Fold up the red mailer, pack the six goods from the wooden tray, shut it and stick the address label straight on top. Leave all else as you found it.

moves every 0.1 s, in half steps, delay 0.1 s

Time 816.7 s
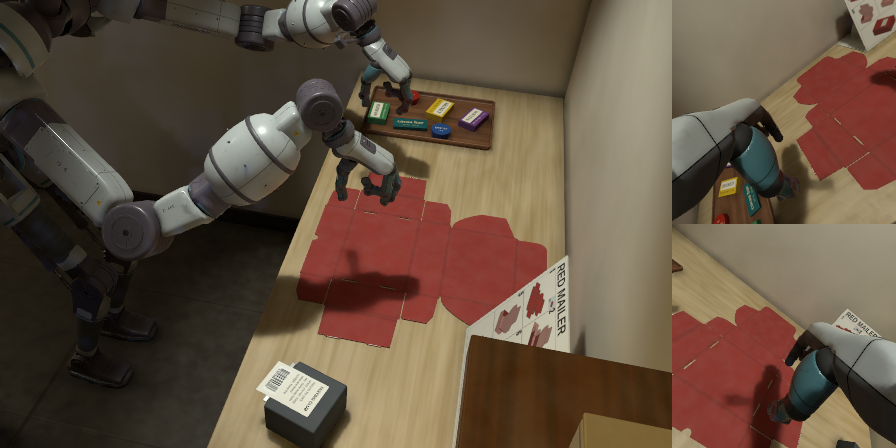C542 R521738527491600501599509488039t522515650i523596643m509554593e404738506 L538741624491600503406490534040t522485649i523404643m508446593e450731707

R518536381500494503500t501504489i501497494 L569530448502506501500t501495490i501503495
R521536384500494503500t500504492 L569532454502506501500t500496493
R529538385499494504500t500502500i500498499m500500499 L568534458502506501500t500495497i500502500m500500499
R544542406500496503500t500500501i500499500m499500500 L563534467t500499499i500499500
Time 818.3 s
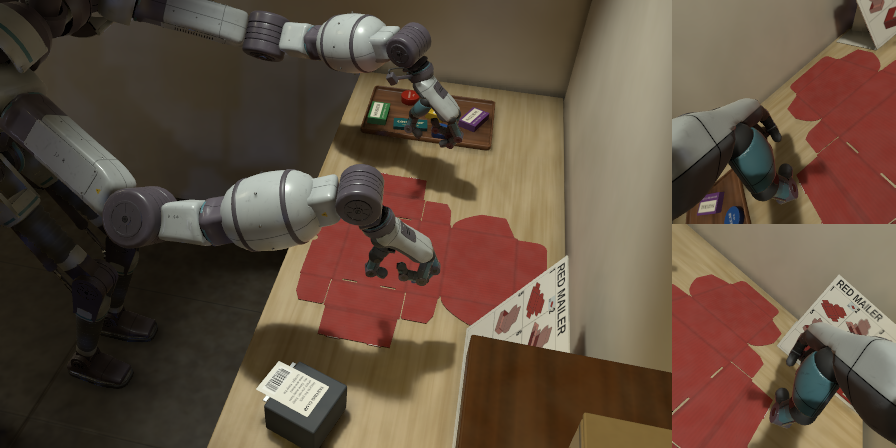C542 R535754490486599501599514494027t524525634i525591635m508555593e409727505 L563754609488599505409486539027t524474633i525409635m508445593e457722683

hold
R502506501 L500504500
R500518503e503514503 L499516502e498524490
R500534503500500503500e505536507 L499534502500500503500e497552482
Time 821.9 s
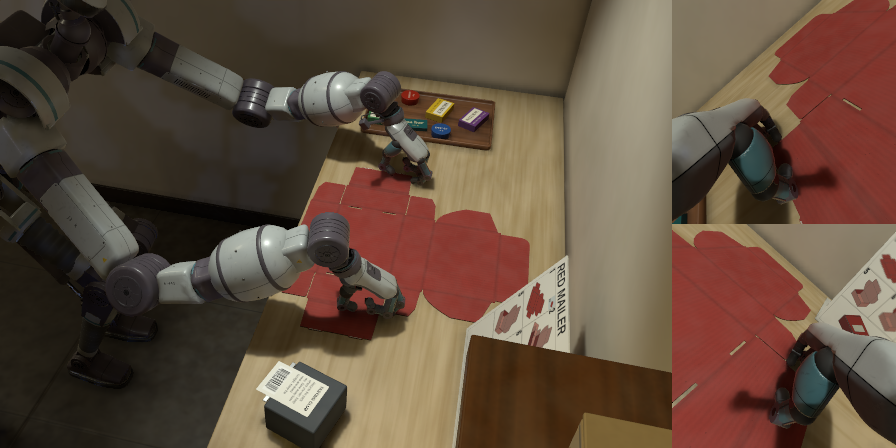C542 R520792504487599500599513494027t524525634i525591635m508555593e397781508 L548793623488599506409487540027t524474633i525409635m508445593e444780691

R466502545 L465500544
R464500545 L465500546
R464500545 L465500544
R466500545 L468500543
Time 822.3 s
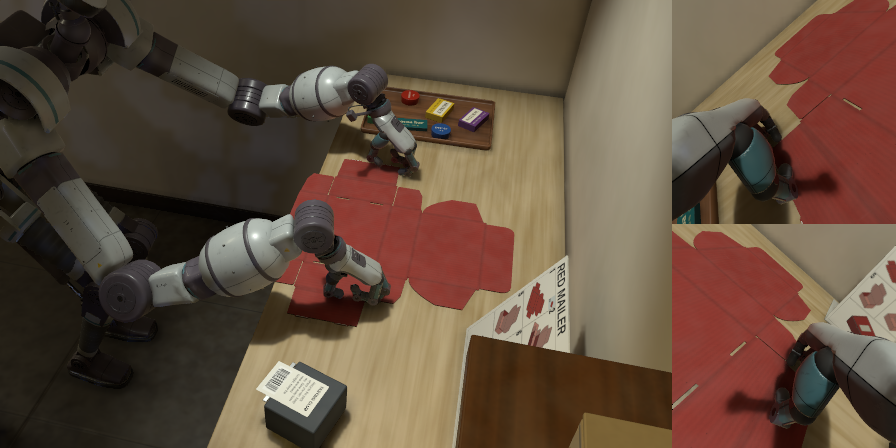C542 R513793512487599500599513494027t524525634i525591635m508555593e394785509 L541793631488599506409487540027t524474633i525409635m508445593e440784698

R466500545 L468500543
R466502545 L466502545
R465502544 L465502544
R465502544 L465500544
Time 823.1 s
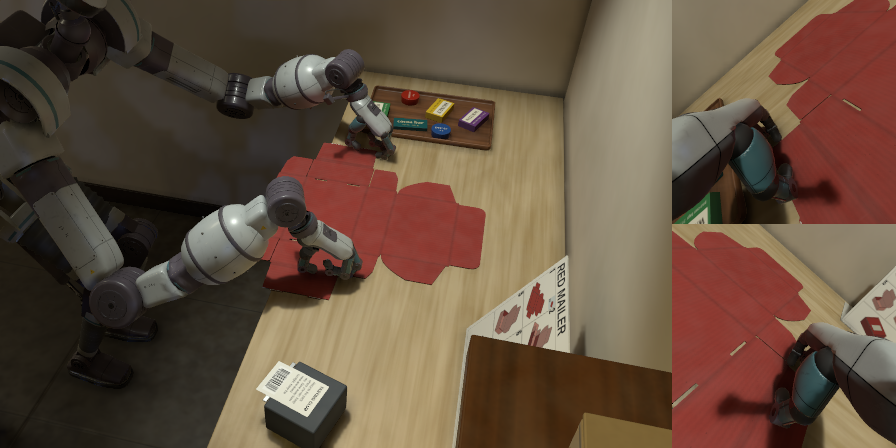C542 R498792531487599500599513494027t524525634i525591635m508555593e386795513 L526792650488599506409487539027t524474633i525409635m508445593e429789716

R505436485 L511436509
R495418488 L502418513
R491438492 L496438510
R496476499i500501500 L496476505
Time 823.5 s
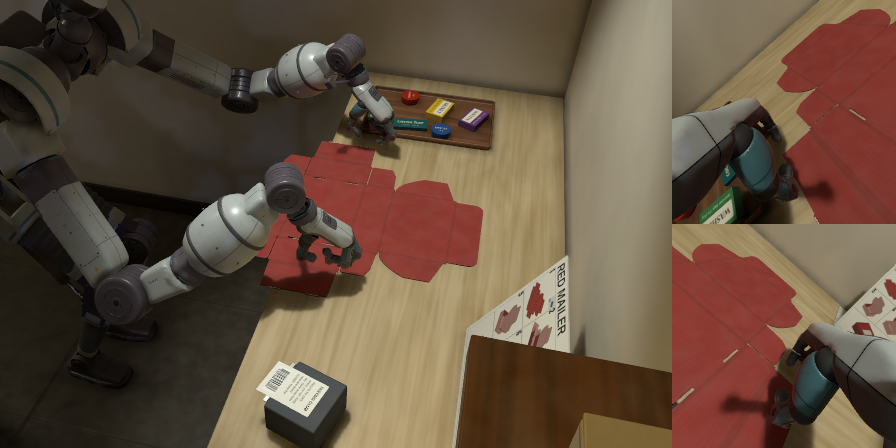C542 R498779529486599501599514494027t524525634i525591635m508555593e392789511 L528779653488599506409487539027t524474633i525409635m508445593e434783716

hold
R503502500
hold
hold
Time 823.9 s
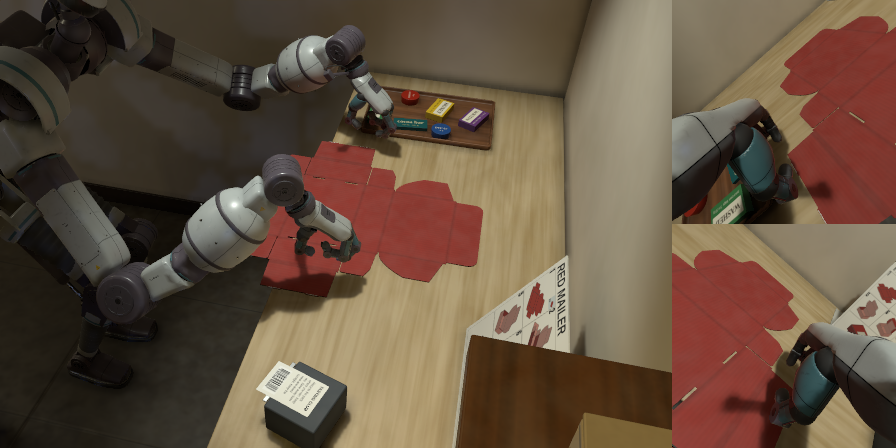C542 R498778529486599501599514494027t524525634i525591635m508555593e392789511 L527778653487599506409486539027t524474633i525409635m508445593e434783716

R497498500 L498498499
R497496500 L498498499
L498498499
hold
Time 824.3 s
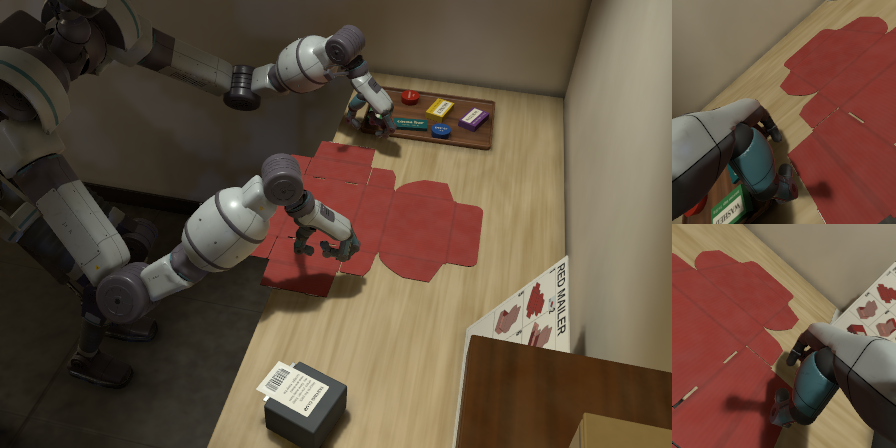C542 R498777529486599501599514494027t524525634i525591635m508555593e392788511 L527778653487599506409486539027t524474633i525409635m508445593e434783716

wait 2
Lt505498502i500494503m500500502
Lt531482505i501470509m499500522
Lt555458497i510437502m497460557
Lt559435480i517424482m498395551
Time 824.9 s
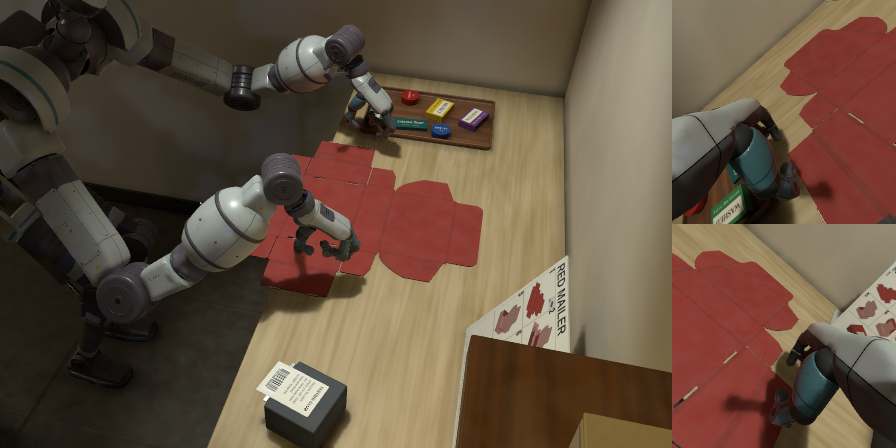C542 R498777529486599501599514494027t524525634i525591635m508555593e392788511 L527778653487599506409486539027t541467638i524392642m508447606e434783716

Lt537432467i516444476m500369510
Lt514456474i513471477m502401476
Lt500481487i508490488m502453468
Lt496492496i505496494m501484484
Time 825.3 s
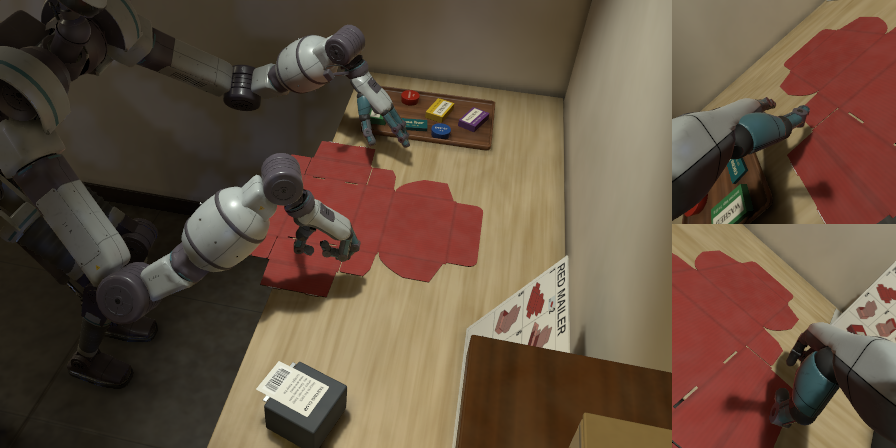C542 R498777529486599501599514494027t524525634i525591635m508555593e392788511 L527778653487599506409486539058t592397609i543322619m507316632e434783716

hold
hold
Rt509506503i500510505m500500506
Rt538524504i502538509m499509534
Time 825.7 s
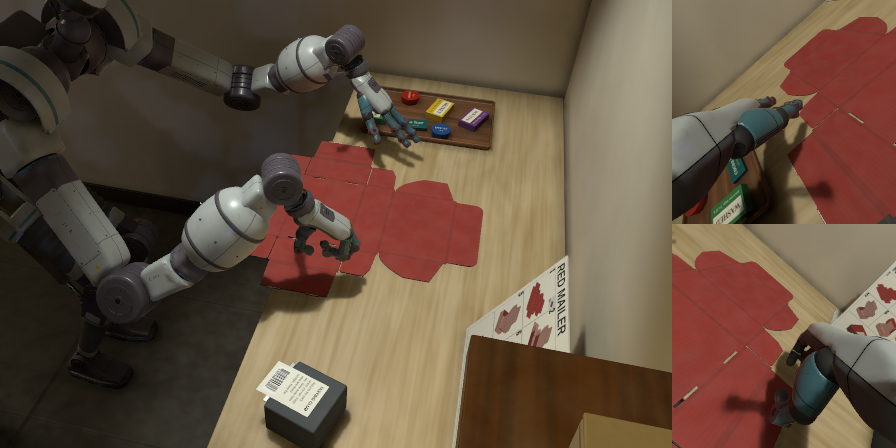C542 R498777529486599501599514494027t524525634i525592635m508555593e392788511 L527778653487599506409486539058t589392607i546321617m508306621e434783716

Rt558549494i511567498m497559561
Rt554569475i516571481m499622535
Rt531561468i517548476m501628494
Rt510539474i513525478m501581472
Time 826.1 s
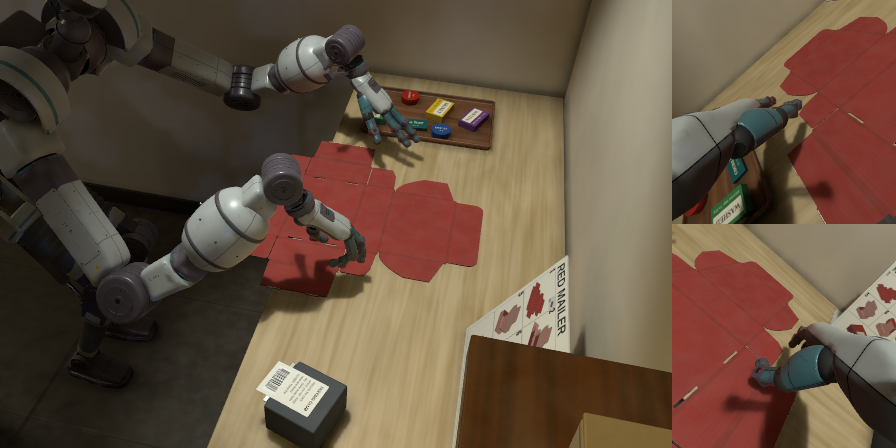C542 R498778529486599501599514494044t582567632i533655637m507608655e392788511 L527778653487599506409486539058t589392607i546321617m508306621e434783716

Rt499517488i508510488m501531474
Rt496507497
Rm500505494
R501502498t498502500 L496500499
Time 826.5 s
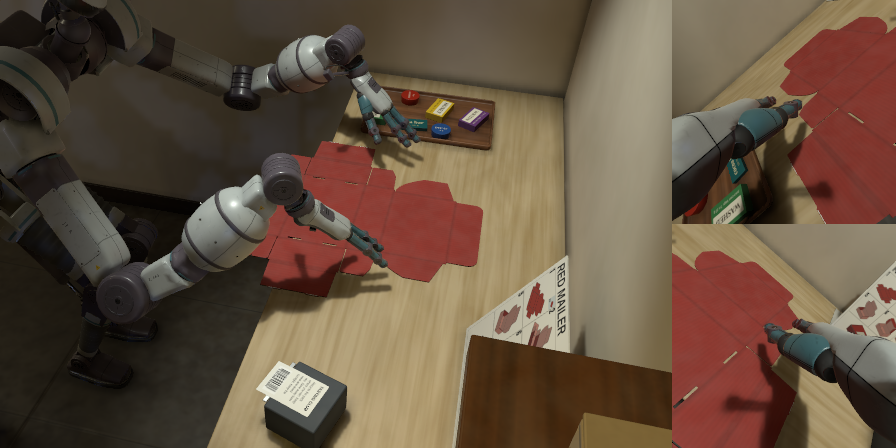C542 R498777529486599501599514494059t591606607i546680615m508692623e392788511 L527778653487599506409486539058t589392607i546321617m508306621e434783716

R512504486504490495500 L472506481495504493500
R521508473508478491500 L443512459492506485500
R526510464509472489500 L422516443490508481500
R530512462508470488500 L416514438491510479500
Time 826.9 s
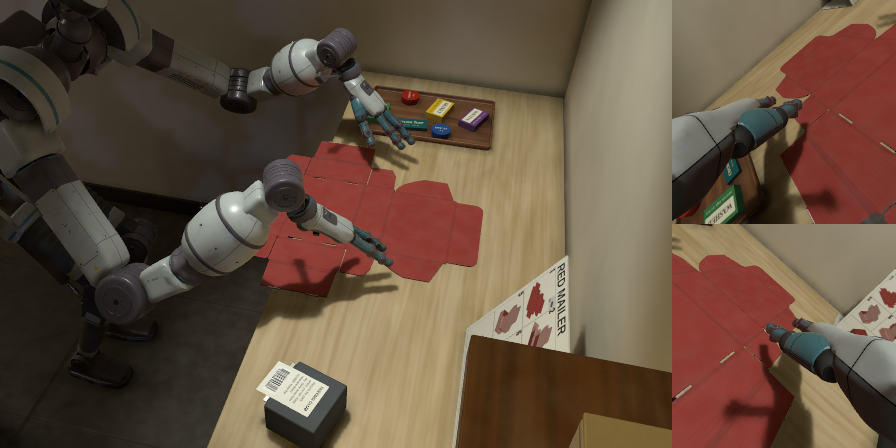C542 R501779526489599503599510505059t589608607i547681615m508694620e390788509 L519779647495600502410494542058t589392607i546321617m508306620e427790717

R533512462509470487500 L413518438491512479500
R531512461510470488500 L415520440489512480500
R530512462510472488500 L415522440489510480500
R531512464509472487500 L415522440489510480500
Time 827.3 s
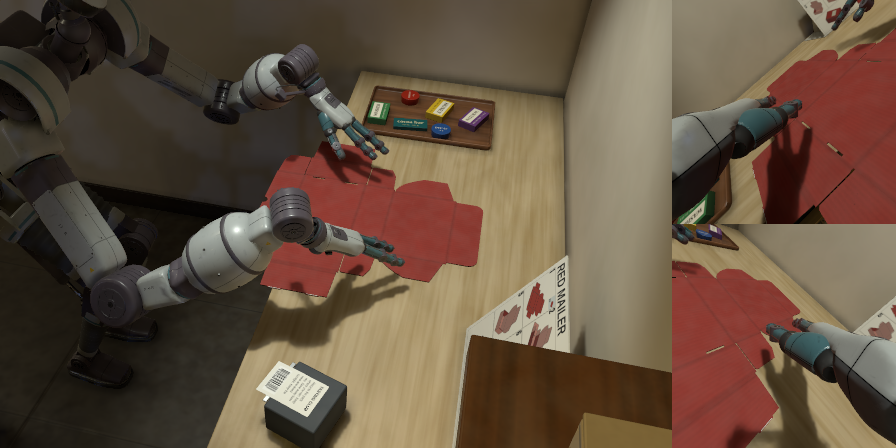C542 R507781519496600507597502525059t589608607i547681615m508694620e390786507 L504782635509600496413510549058t589392607i546321617m508306620e416799719

R531512464508470488500 L415522440490510481500
R533512462508470488500 L415520440490512481500
R533510462510470488500 L416520438489512480500
R531512464510472488500 L418524439489510480500
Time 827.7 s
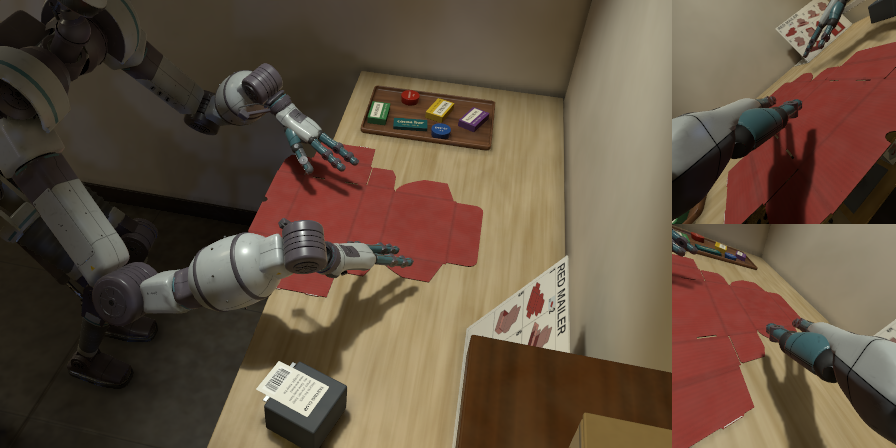C542 R515784511503599514587491548059t588608607i547681615m508694620e395781505 L484787620525596486421529554058t589392607i547321617m508306620e397811719

R533512462508472488500 L428534443490508484500
R533514462506470490500 L441546446493508486500
R531516464508470491500 L461560456495506490500
R530520468507474492500 L481570467
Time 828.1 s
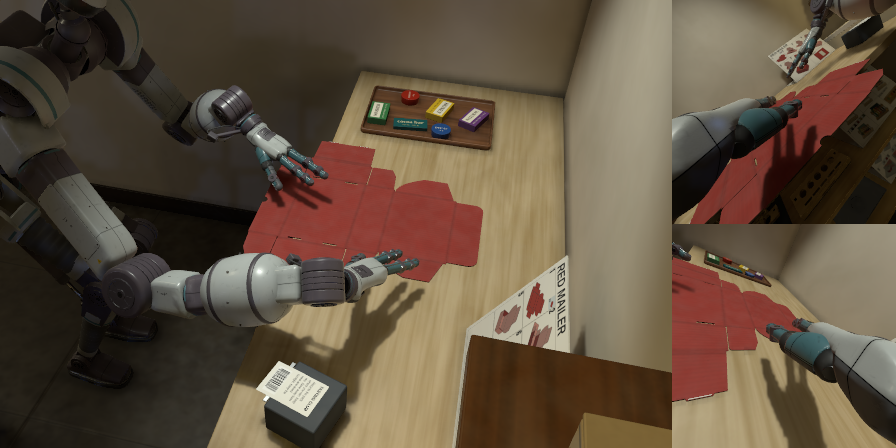C542 R522786503507597522573481565059t589608607i547681615m508694620e403771504 L471794608536591479429541556058t589392607i547321617m508306620e380818716

R524528478501480496500 L493564481
R519536490498486499500 L498550490
R514538496496490502500 L500538497
R510536498495494503500 L499536502
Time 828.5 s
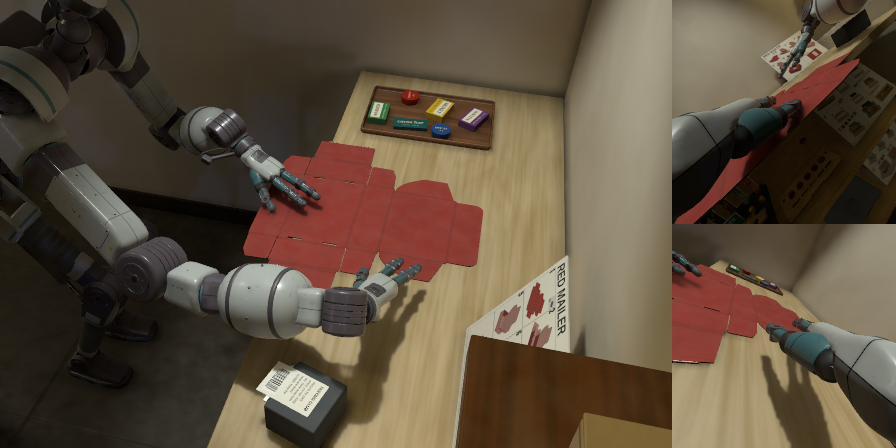C542 R527793499506597525562477575059t588608607i547681615m508694620e411762506 L469806604536590478429542556057t589391606i547321617m508306620e373820716

R507530501493498505500 L502524501
R504528501495500506500 Lt500502501
R504516501
R502508501499500502500
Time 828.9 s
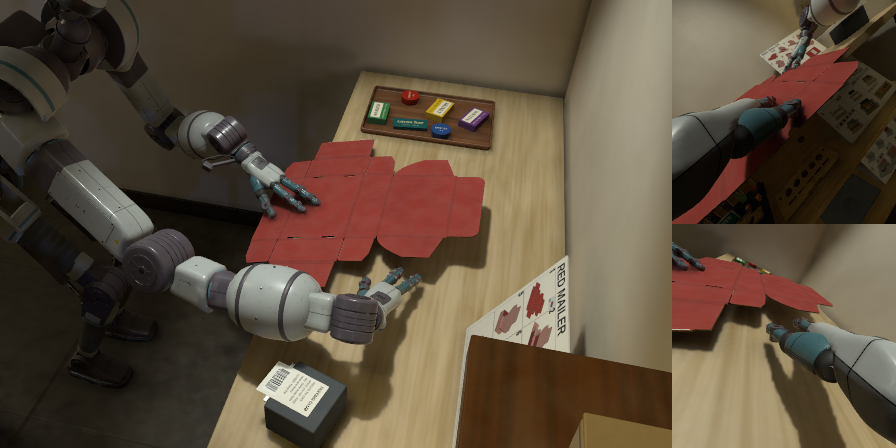C542 R528799499502598522562482577059t588608607i547681615m508694620e413759508 L469810604537590477429543556058t588391606i547321617m508305619e371820717

Lt500502502
Lt500501502m500501502
Lt499501502
Lt500501502
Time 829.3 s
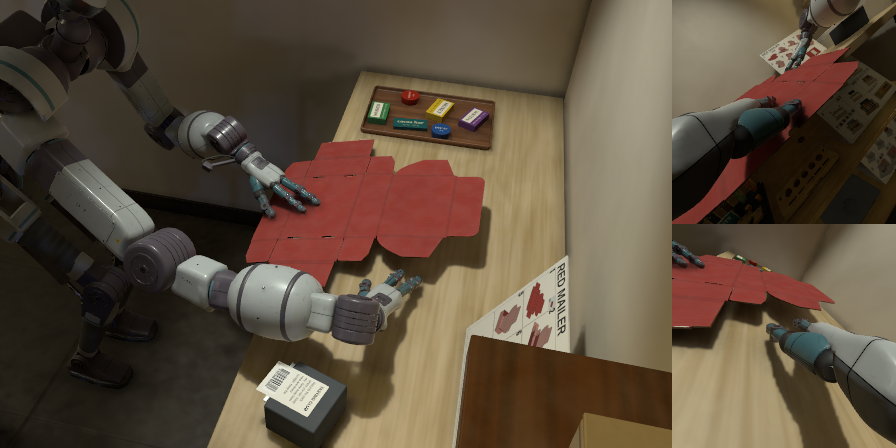C542 R528799499501598521562482577059t588608607i547681615m508694620e413760508 L469810604537590477429543556059t589392606i547321617m508305619e371820717

Lm500502502
R503502500 Lm500502502
hold
hold
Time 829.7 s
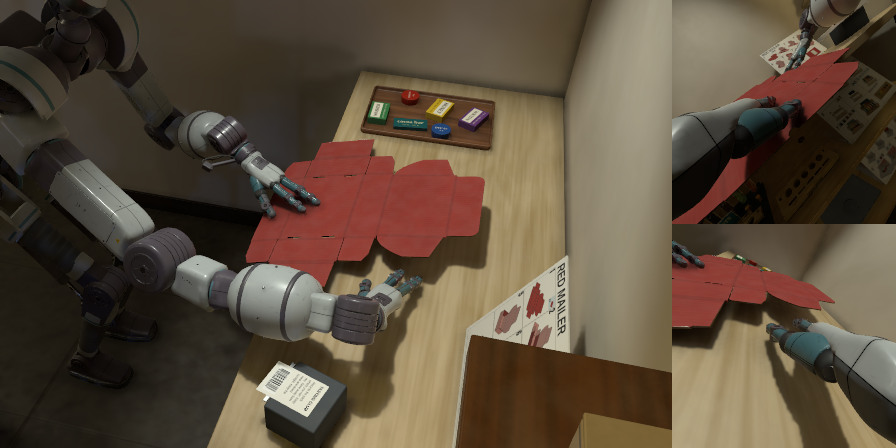C542 R528800499502598521562482577059t588608607i547681615m508694620e413759508 L469810604537590477430543556058t588392607i547321617m508306620e371820717

Lm500502503
Lt501502502
R506502508501498498500
R518504528503494497500
R529506546505490494500
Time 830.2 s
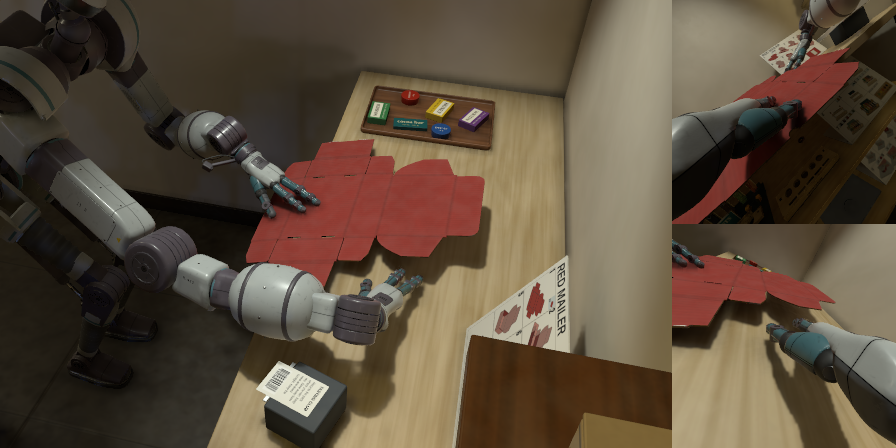C542 R530800502502597522560481578059t588608607i547681615m508694620e415758509 L469809604537590477430543556058t588392607i547321617m508306620e371820717

R532508552507488492500 Lt501503501
R532506552507488492500 L499502502501502508500t502503501
R529506552505490494500 L496498505496506523500t501503501m500502503
R526494541505488494500 L495496506492510533500t501502501e551478523
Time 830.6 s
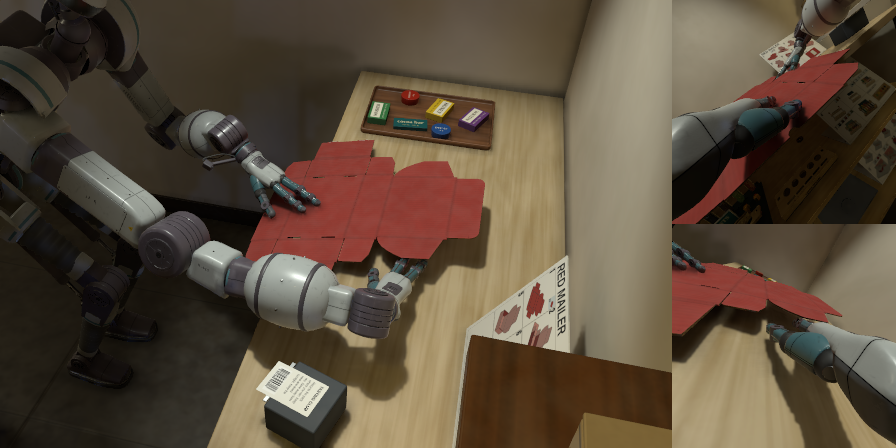C542 R536801513505596527552474581059t588608607i547681615m508694620e422753516 L468809604531592475428540557060t590393607i547321617m508305619e374819718

R513468516504484493500 L495494506490510536500
R500438500499480492500 L495494506490510539500t500499500m501505507
R484426494495478490500 L493496505490512542500t499498499
R474426499494480489500 L495500503493510536500m499508511
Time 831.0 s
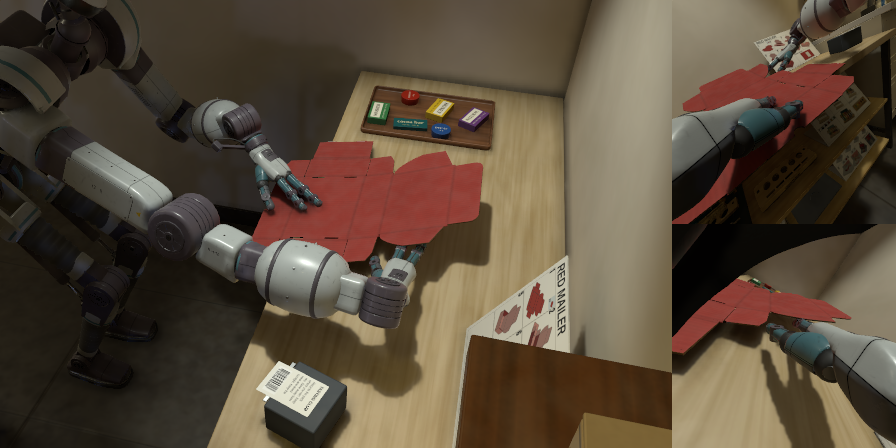C542 R537790515507596528539472588058t588608607i546680615m508694620e425745517 L466806605507593464424529559062t590394608i547321617m510301613e382815722

R461432506492482491500 Lm498509513
R450438512492486493500 L498512499505504515500m496512516
R439444513492490493500 Lm495513518
R432454515492492493500i503501499 Lm494515519
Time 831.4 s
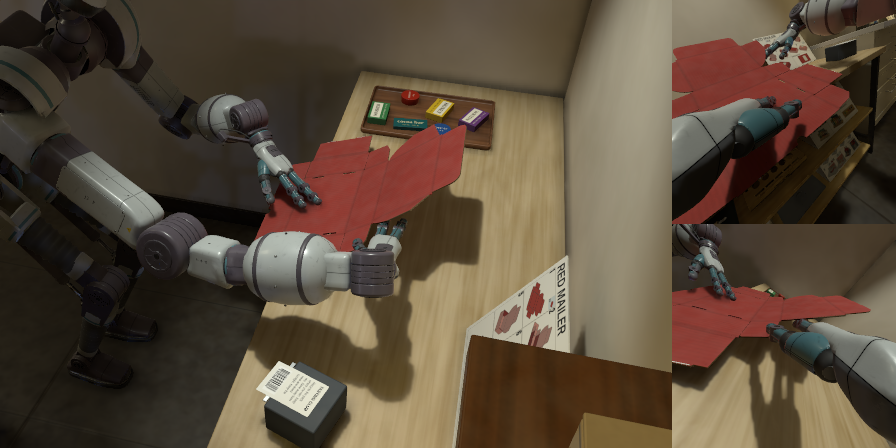C542 R528778516511597522529475592058t588608607i545680616m508694620e419755513 L465805606502592460425528560062t589392607i547321617m512300611e382814724

R426466515490496494500i504501498e440564469 L501518496508502515500m493516521
R422478514488498495500e430554453 Lm492518523
R416494517487498497500i506502497e426550451 Lm491518522
R416508520490498496500i506503494e429552465 Lm491518521
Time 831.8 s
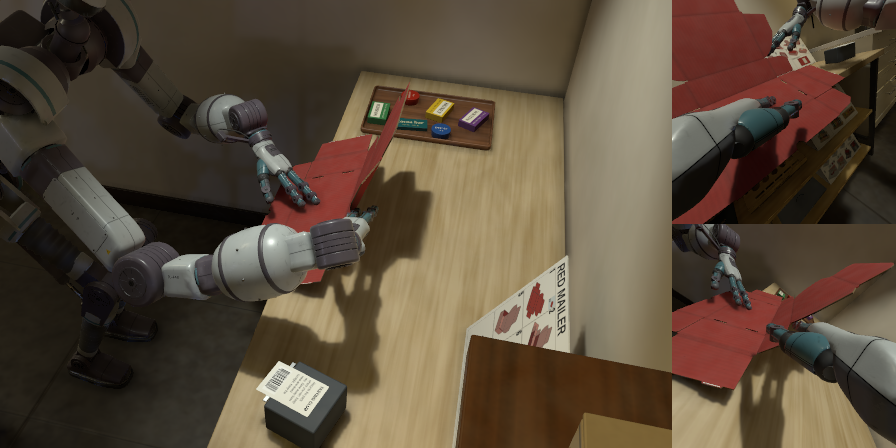C542 R512771519515598513528483595058t588608607i544678618m508694620e406769506 L465805606503591459425529560060t589392607i547321617m512303616e381814724

R422518523491498498500i507503494e426542463 Lm491518521
R431530525493498499500i506503494e425532459 Lm491517519
R441544528493498499500i505502496e431534472 Lm491516517
R455554530496500499500 Lm491514515
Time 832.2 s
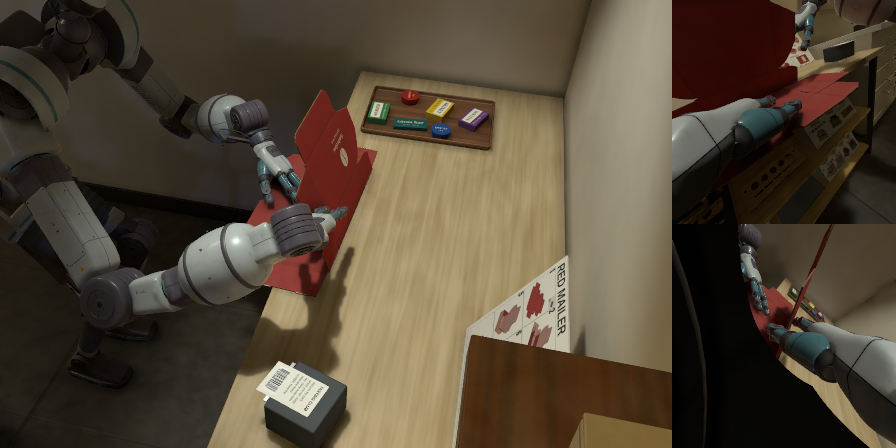C542 R494777524518598504529491595060t588608607i549682611m508694620e386780496 L465805605502592460425528560058t589392607i547321617m509308622e382814724

R475558529496500499500i501500501
R493556523496498499500i500499502 Lm492513514
R507550519494498498500i499498504
R511538512i499497505 Lm492513514
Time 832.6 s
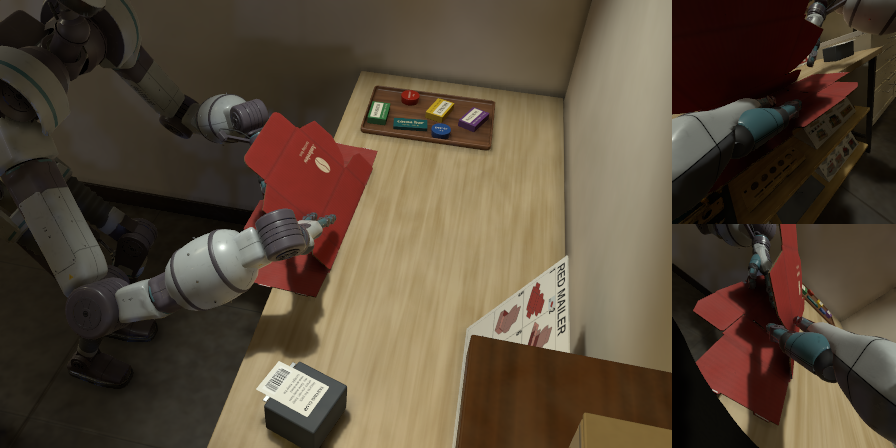C542 R491787530520598502529492596061t588608607i548685608m508694620e380786498 L465805605502592461425527561058t589392607i547321617m508307622e383814724

R508526507494500500500i500495508
R507502495494498500500i502493510 Lm492512513
R507468480497498503500i502492512
R514442465500498506500i503491512
